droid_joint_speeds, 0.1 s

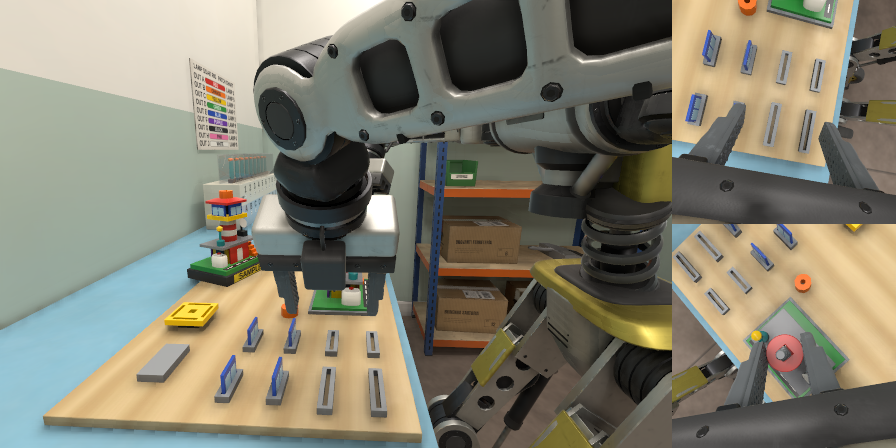R joints 88 39 -90 126 -105 63 29, 381 -17 145, 24 44 -87, 88 -48 0, 33. L joints 100 74 -107 116 -66 63 -55, 379 230 123, 1 -50 -87, -100 -3 0, 72. Torso joints 379. Base. Camera 349 543 274, 8 -97 -22, -100 -8 0

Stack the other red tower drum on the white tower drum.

[-0.20, -0.01, -0.12, -0.03, -0.28, -0.11, 0.02, 0.80, 0.00, 0.00, 0.00, 0.00, 0.00, 0.00, 0.00, 0.35, 0.000, 0.000, 0.000, 0.00]
